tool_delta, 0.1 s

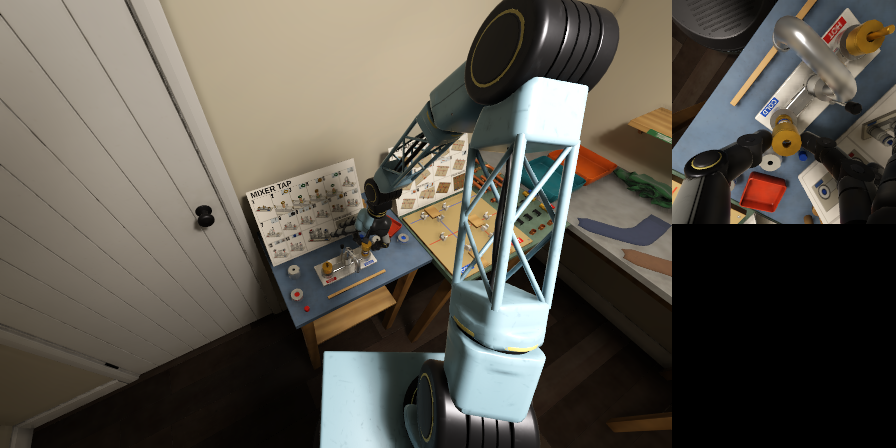R 116 806 572, -6 100 2, -90 -7 42, 32, tips 0 -26 177, 30 125 156, 0 29 181, -30 115 165. Base. Camera 907, 0 77 64, 100 0 0

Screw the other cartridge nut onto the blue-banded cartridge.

R500500507500500500485t500506498i500501500m500490498r500504497
